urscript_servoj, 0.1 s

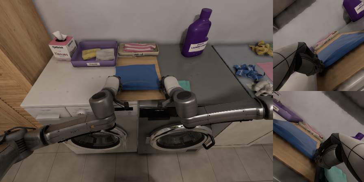R joints 54 56 -92 125 -15 -73 106, 602 -139 32, 47 6 -88, 88 11 47, 0, tips 19 52 131, 25 61 135, 6 56 134, -11 53 132. L joints 31 37 -62 121 -18 -77 76, 603 94 31, 48 -4 -88, -88 7 -48, 0, tips 18 -48 135, 28 -53 135, 7 -51 136, -11 -52 132. Torso joints 707. Base. Head 0 49. Camera 133 0 553, 66 0 -75, 0 -100 0
servoj([0.9499, 0.9828, -1.6021, 2.1737, -0.2672, -1.2667, 1.8465]) # right
rq_move(255) # right
set_thumb([0.019, 0.052, 0.131]) # right
set_index([0.025, 0.061, 0.135]) # right
set_middle([0.006, 0.056, 0.134]) # right
set_ring([-0.011, 0.053, 0.132]) # right
servoj([0.5407, 0.6445, -1.0783, 2.1145, -0.3217, -1.3439, 1.3242]) # left
rq_move(255) # left
set_thumb([0.018, -0.048, 0.135]) # left
set_index([0.028, -0.053, 0.135]) # left
set_middle([0.007, -0.051, 0.136]) # left
set_ring([-0.011, -0.052, 0.132]) # left
set_torso([0.707])
set_base([0.000, 0.000, 0.0000])
set_head([0.0002, 0.8514])

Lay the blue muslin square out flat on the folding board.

servoj([0.9482, 0.9714, -1.6030, 2.1753, -0.2645, -1.3039, 1.8407]) # right
set_thumb([0.019, 0.061, 0.127]) # right
set_index([0.023, 0.050, 0.131]) # right
set_middle([0.006, 0.053, 0.133]) # right
servoj([0.5362, 0.6316, -1.0783, 2.1110, -0.3383, -1.3745, 1.3289]) # left
set_thumb([0.020, -0.067, 0.126]) # left
set_index([0.022, -0.041, 0.130]) # left
set_middle([0.006, -0.045, 0.132]) # left
